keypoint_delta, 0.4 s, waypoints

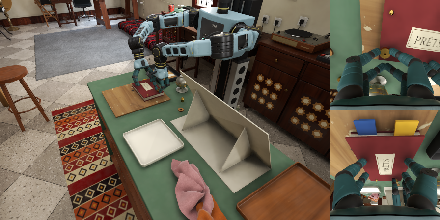R -119 564 980, 19 91 -36, 87 0 49, 80, tips 18 -47 132, 19 49 131, -19 48 132, -19 -48 131. L -23 570 916, -1 100 0, -61 0 79, 16, tips 20 16 130, 19 -16 130, -19 -5 127, -19 5 127. Base. Camera 621, 0 62 78, 100 0 0

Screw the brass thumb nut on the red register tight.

R500505500497500499505499503t501499499i500500500m500500500r500500500 L505500485530501493476501509t499481492i500528485m500518490r500482490 B500500500
